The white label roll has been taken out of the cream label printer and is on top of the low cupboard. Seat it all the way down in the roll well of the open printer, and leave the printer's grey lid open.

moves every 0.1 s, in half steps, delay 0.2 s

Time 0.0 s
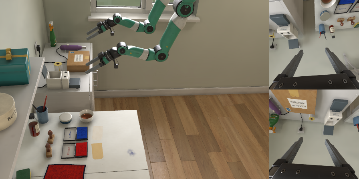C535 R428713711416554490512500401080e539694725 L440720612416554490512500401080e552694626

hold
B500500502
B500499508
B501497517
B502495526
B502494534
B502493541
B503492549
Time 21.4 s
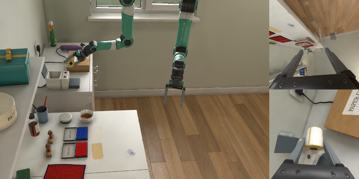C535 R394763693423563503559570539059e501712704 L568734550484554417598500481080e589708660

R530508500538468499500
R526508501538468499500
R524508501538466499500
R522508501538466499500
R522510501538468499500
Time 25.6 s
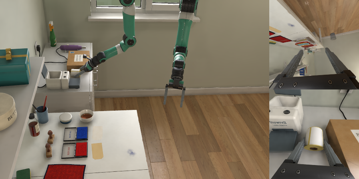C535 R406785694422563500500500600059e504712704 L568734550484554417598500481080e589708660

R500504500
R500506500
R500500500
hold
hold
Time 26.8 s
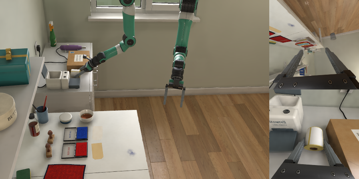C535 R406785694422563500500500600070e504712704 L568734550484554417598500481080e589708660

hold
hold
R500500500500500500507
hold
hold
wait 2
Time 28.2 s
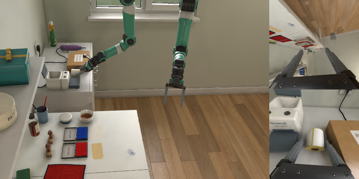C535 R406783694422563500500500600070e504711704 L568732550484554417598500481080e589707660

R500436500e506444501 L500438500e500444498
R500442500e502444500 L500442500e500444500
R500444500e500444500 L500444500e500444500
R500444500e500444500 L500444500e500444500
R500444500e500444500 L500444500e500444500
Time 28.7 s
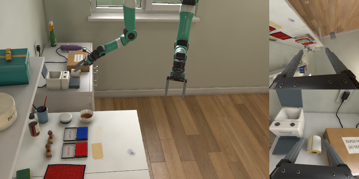C535 R406769694422563500500500600070e505698704 L568719550484554417598500481080e589694660

R500444500e500444500 L500444500e500444500
R500444500e500444500 L500444500e500444500
R500450500e496444498 L500450500e500444500
R500464500e492450497 L500464500e500450502
R500480500 L500480500
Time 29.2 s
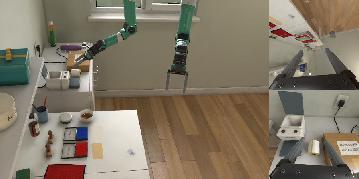C535 R406759694422563500500500600070e505689704 L568709550484554417598500481080e589685660

hold
R500498500
hold
hold
R500502502498502496510
R500504502491506493500
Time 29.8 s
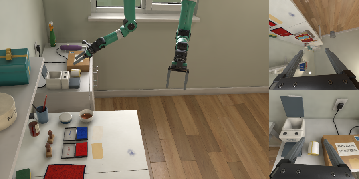C535 R406756694422563500500500600070e504682704 L568705550484554417598500481080e589679660

R500506502487510490500
R500508500484514488500
R498508500484516486500
R498510500482518486500
R498510500480518484500
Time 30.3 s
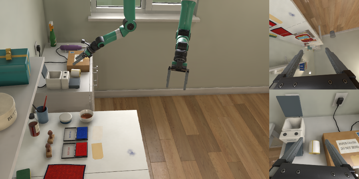C535 R406757694426568500507508599080e503683704 L568705550484554417598500481080e589679660

R500512500480520484500
R500512500480522482500
R498512500480524482500
R498512500480526480500
R500512500478526481500
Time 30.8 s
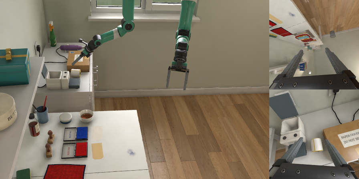C535 R406759694434575500523520595080e499683703 L568705550484554417598500481080e589679660

R498512500479528478500
R498512500479530478500
R498512500479532478500
R498514500479532478500
R500514502481532478500
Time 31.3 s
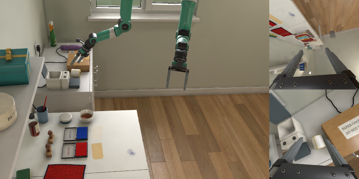C535 R405762695446584500544529585080e493683702 L568705550484554417598500481080e589679660

R500516502483534478500
R498516502483534478500
R500518502483534478500
R500526502485536478500
R502532500485536478500
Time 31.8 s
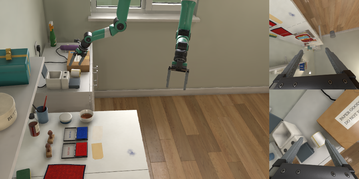C535 R405765695459591500567530568080e485682701 L568705550484554417598500481080e589679660

R500536500487536479500
R500532500489536479500
R500528500491534479500
R500522502491534479500
R500518502491534479500
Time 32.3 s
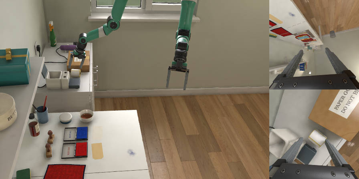C535 R405771695472596500584525548080e476680700 L568705550484554417598500481080e589679660

R500514502494534481500
R500508502494532481500
R500502502496530482500
R502498502496528482500
R502494500498526484500
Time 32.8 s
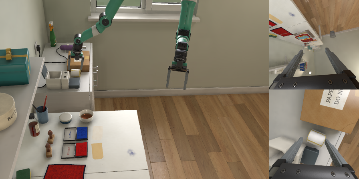C535 R406775695486599500596513524080e460674699 L568705550484554417598500481080e589679660

R502492500498526486500
R500490500498524486500
R500488500499522488500e439454497
R500484502499518488500e439450497
R502488502499512492500e460464499
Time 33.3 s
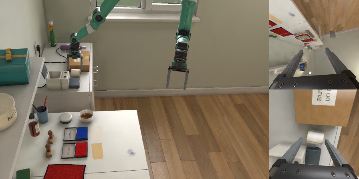C535 R406773695496600500600504506080e449667699 L568705550484554417598500481080e589679660

R502492502e476480499
Re490492499
hold
hold
hold
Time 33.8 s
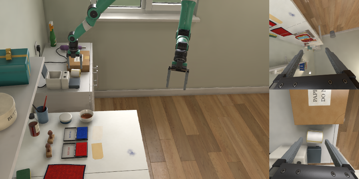C535 R406772695500600499600500501080e444662699 L568705550484554417598500481080e589679660

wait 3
R500502500e500502498 L500502500
R500504500e500504498 L500504500
R500506500e500506498 L500506500
R500506500e500508498 L500506500
R500508500e500508498 L500508500
R500508500e500510498 L500508500
R500510500e500512498 L500510500
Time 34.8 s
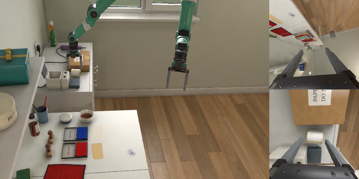C535 R406773695500600499600500501080e444663699 L568706550484554417598500481080e589680660

R498510500e500512498 L500512500
R500512500e500514498 L500512500
R500514500e500514498 L500512500
R500514500e500514498 L500512500
R500514500e500514498 L500514500
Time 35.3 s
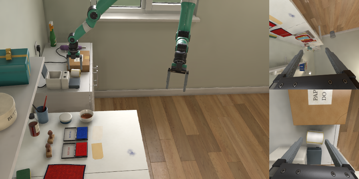C535 R406775695500600499600500501080e444665699 L568708550484554417598500481080e589682660

R500512500e500514498 L500514500
R500512500e500512498 L500514500
R500512500e500512498 L500512500
R500512500e500512498 L500512500
R498512500e500512498 L500510500
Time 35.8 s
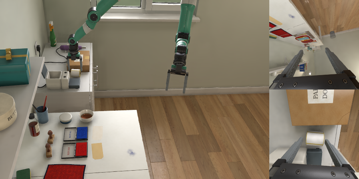C535 R406777695500600499600500501080e444668699 L568711550484554417598500481080e589685660

R498510500e500510498 L500510500
R500508500e500510498 L500508500
R500506500e500506498 L500506500
R500506500e500506498 L500506500
hold
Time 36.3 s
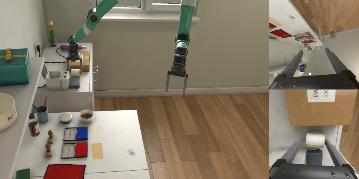C535 R406779695500600499600500501080e444670699 L568713550484554417598500481080e589687660

hold
hold
R500500500500500500494
hold
hold
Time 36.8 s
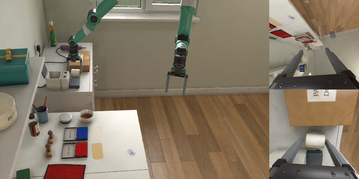C535 R406780695500600499600500501080e444671699 L568714550484554417598500481080e589688660

R502500500500500500494
hold
R500500500500500500494
hold
R500500500500500500494
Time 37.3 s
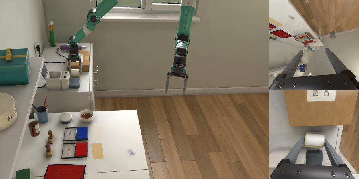C535 R406780695500600499600500501064e443670698 L568714550484554417598500481080e589688660

hold
hold
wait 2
R490496499500506502500
R480490500500512504500
R470482500500518504500
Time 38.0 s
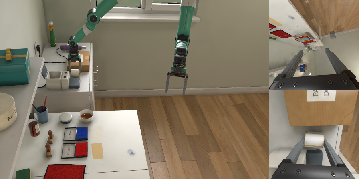C535 R406780695500600499600500501064e443670698 L568714550484554417598500481080e589688660

R464478500501520506500
R460474499499522506500e482482498
R456474499499524508500e484484500
R453470498499526508500
R453470498499528508500
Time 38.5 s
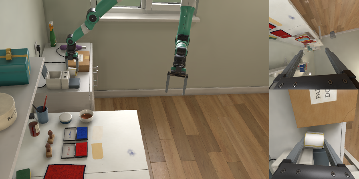C535 R399776695496600500599504487064e441668698 L568714550484554417598500481080e589688660

R453468496499528508500
R453466496497530508500
R453466494497530508500
R453466494497532508500
R453466494497534508500
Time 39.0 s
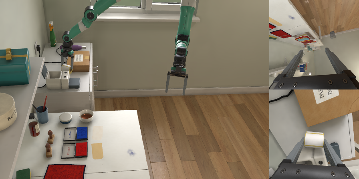C535 R389770694490599500594509467064e437664698 L568714550484554417598500481080e589688660

R455466495495534509500
R455464495495534509500
R455462493495534509500
R453462494495536509500
R457462491495536509500
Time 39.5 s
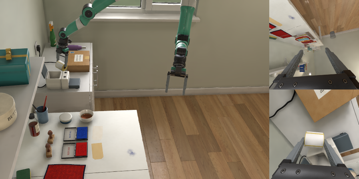C535 R380763693484599500583513446064e435660697 L568714550484554417598500481080e589688660

R458464489493536509500
R462466486493534509500
R468470484493534507500e499498492
R474476481493534505500e501498490
R483482478493532505500
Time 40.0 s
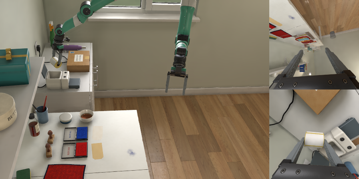C535 R372755691478598501566515426064e432657696 L568714550484554417598500481080e589688660

R489488477492532503500e497492488
R495492474492530503500e501500488
R501496472492530501500e510512487
R504500467492528501500e504504483
R506500463492526501500e498496480
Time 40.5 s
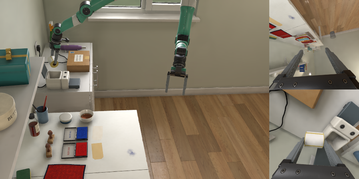C535 R370753686476597501547512413064e433657693 L568714550484554417598500481080e589688660

R505500461492526501500e495490478
R507498459492524501500e493488479
R507498457492522501500e497492476
R507498457492520499500e501494478
R509498457494520499500e503500477
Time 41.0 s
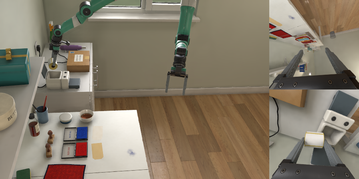C535 R371753678476597500531507405064e433655689 L568714550484554417598500481080e589687660

R509500459494518499500
R511500458494518501500
R513502460494516501500
R513500460494514501500
R511498460496512498500
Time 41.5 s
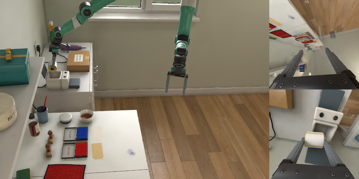C535 R373753671476597499519503402064e433655685 L568714550484554417598500481080e589688660

R512500462496512498500
R510502467496510498500
R508502479
R503500488
hold
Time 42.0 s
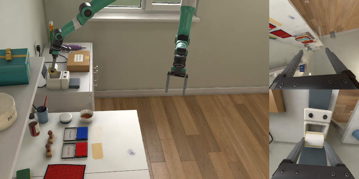C535 R375753663476597498511500401064e435655681 L568714550484554417598500481080e589688660

hold
R500500500
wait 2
L500502500
R500502500
Re502506500 L500504500
R500504500e500506500 L500504500
R498504500e498504498 L500506500
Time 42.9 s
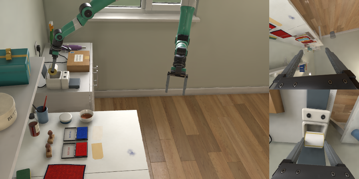C535 R375753662477597497510500401064e435656680 L568714550484554417598500481080e589688660

R498506500e498506498 L500506500
R500506500e498506500 L500506500
R500508500e500508500 L500508500
R500508500e500510500 L500510500
R500510500e498512500 L500510500
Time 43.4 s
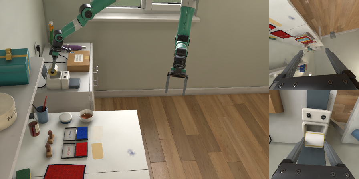C535 R375755662477597497510500401064e435657680 L568715550484554417598500481080e589689660

R500512500e500512498 L500510500
R500512500e498512498 L500512500
R498512500e500512498 L500512500
R498512500e500512498 L498512500
R498512500e500514500 L498514500
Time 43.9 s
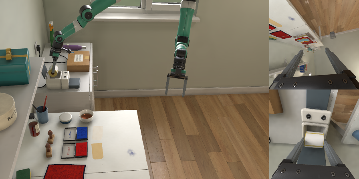C535 R375757662477597497510500401064e435659680 L568717550484554417598500481080e589691660

R500512500e498514498 L498514500
R500514500e498512498 L500514500e500514500
R500514500e500514498 L500514500e500514500
R500514498e500514498 L500514500e500516500
R500514498e500516500 L500514500e500514500
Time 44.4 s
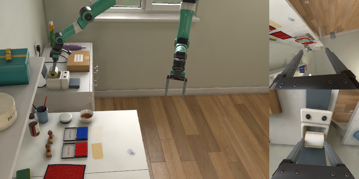C535 R375760663477597497510500401064e435662680 L568720550484554417598500481080e589694660

R500514500e500514500 L500514500e500514500
R500512500e500514500 L500512500e500514500
R498512500e500512500 L500512500e500512500
R500512500e500512500 L500512500e500512500
R500512500e500512500 L500512500e500512500
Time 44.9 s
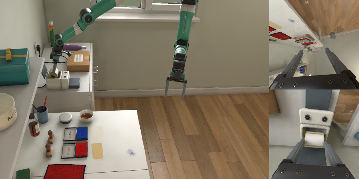C535 R375762662477597497510500401064e435665680 L568723550484554417598500481080e589697660

R500510500e500510500 L500512500e500512500
R500510500e500510500 L500510500e500510500
R498508500e500510500 L500510500e500510500
R498508500e500508500 L500508500e500510500
R500506500e500508500 L500508500e500508498
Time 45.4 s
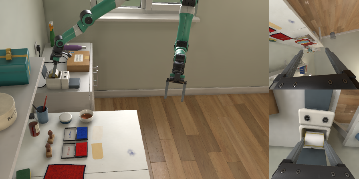C535 R375765662477597497510500401064e435667680 L568725550484554417598500481080e589699660

R500506500e500506498 L500506498e500506498
Re500504498 Le500504500
R500504500e500504498 L500504500
Re500502498
hold
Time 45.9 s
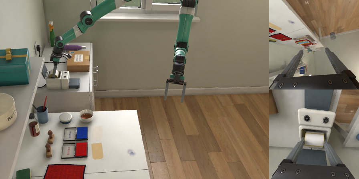C535 R375766662477597497510500401064e435668680 L568726549484554417598500481080e589700660

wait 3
R500502500e500502500 L500502500
Re498504500 L500504500
R500504500e498506498
R498506500e500506498 L500506500
R498506500e500508498 L500506500
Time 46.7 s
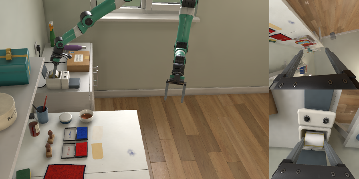C535 R375767662477597497510500401064e435668680 L568727550484554417598500481080e589701660

R498508500e500508498 L500508500
R500508500e500508498 L500510498
R500510500e500510498 L500510498
R500510498e500512498 L500512500
R500512498e500512498 L500512500
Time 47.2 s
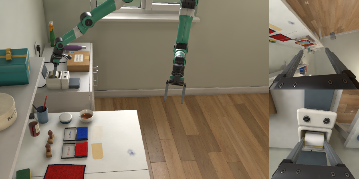C535 R375768663477597497510500401064e435670680 L568729549484554417598500481080e589703660

R500512500e500514498 L500512500
R500514500e498510498 L500512500e500514500
R500514500e500514500 L500514500e500514500
R500514500e500514500 L500514500e500516500
R500512500e500516500 L498514500e500514500
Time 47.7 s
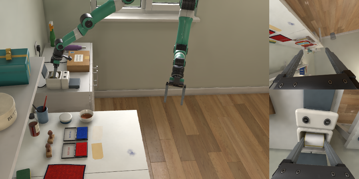C535 R375771662477597497510500401064e435673680 L568731549484554417598500481080e589705660

R500514500e500514500 L498514500e500514500
R500512500e500514500 L500512500e500514500
R498512500e500512500 L500512500e500514500
R498512500e500512500 L500512500e500512500
R500510500e500512498 L500512500e500512500
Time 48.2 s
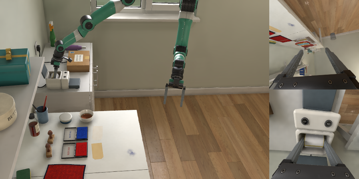C535 R375774662477597497510500401064e435676680 L568734550484554417598500481080e589708660

R500510500e500510498 L500510500e500510500
R500508500e500508498 L500510500e500510500
R500508500e500508498 L500508500e500510500
R498506500e500506498 L500508500e500508500
R500504500e498506500
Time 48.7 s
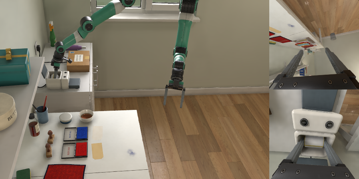C535 R375776662477597497510500401064e435677680 L568736550484554417598500481080e589710660

R500498500e500500500 L500498500
Re500500502
hold
R500500500
hold
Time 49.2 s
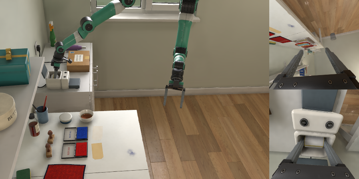C535 R375776663477597497510500401064e435678681 L568736550484554417598500481080e589710660

R500500500500500500514
R500500500500500500504
hold
hold
hold
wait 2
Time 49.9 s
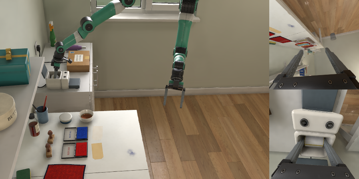C535 R375776663477597497510500401066e435678681 L568736550484554417598500481080e589710660

hold
hold
hold
hold
hold
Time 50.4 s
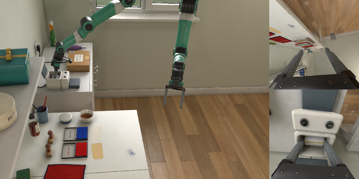C535 R375776663477597497510500401066e435678681 L568736550484554417598500481080e589710660

hold
R500498500
L500498500
R500500500 L500500500
hold
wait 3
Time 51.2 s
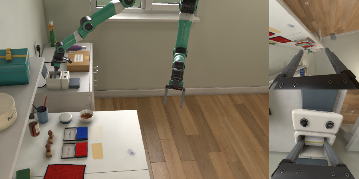C535 R375776663477597497510500401066e435677680 L568736550484554417598500481080e589710660

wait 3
R500498500e500500500 L500498500
R500496500e500498500 L500496500
R500494500e500496500 L500494500
R498492500e500492500 L500494500
R498500500e500500500 L500502500
hold
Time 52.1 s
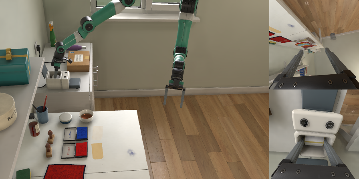C535 R376776663477597497510500401066e435677681 L568735550484554417598500481080e589709660

hold
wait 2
R500500500500500500497
hold
hold
R500500500
